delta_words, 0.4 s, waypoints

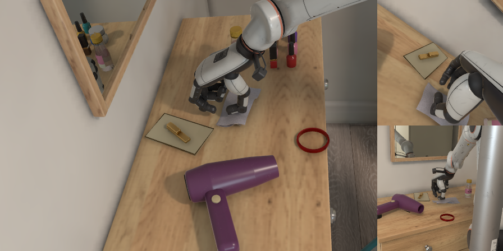R -47 745 785, 0 100 0, -97 0 26, 10, tips 25 44 154, 25 89 157, 9 62 105, -14 57 94, -31 56 83. Camera 1664, -12 70 71, 98 17 0

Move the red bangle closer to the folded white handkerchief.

R right 46 up 27 near 30 ccw 1 close 1t500500501i500499500m500500500r500500500l500499502
